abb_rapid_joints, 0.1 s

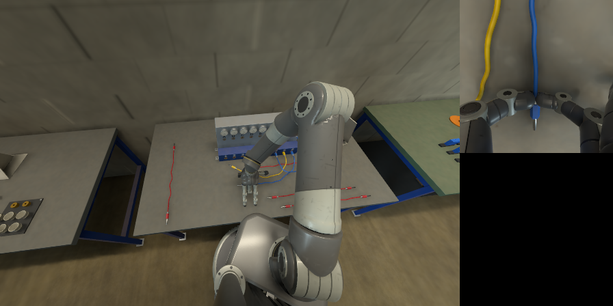R joints -17 49 20 126 -61 21 -126, 373 227 803, -5 -2 -100, -89 -45 5, 0, tips 0 -14 157, 30 117 164, 0 9 159, -30 119 162. Torso joints 841. Base. Head 24 56. Camera 5 185 1697, 51 22 -83, 40 -92 0
MoveAbsJ [-16.5,49.2,20.1,125.5,-61.3,20.6,-126.3], vmax, fine, tool0;
g_MoveTo 0.1;
Set_thumb [0.0,-14.2,156.6];
Set_index [30.3,116.9,163.7];
Set_middle [0.0,9.3,158.7];
Set_ring [-30.3,118.9,162.2];
Set_torso [840.8];
Set_base [0.0,0.0,0.0];
Set_head [23.6,56.5];

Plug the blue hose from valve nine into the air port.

MoveAbsJ [-15.9,48.7,20.8,125.7,-60.9,21.4,-127.1], vmax, fine, tool0;
g_MoveTo 0.0;
Set_thumb [0.0,2.8,146.6];
Set_index [30.3,112.2,167.3];
Set_middle [0.0,-17.3,140.1];
Set_ring [-30.3,111.9,167.1];
Set_base [-0.1,0.0,0.0];
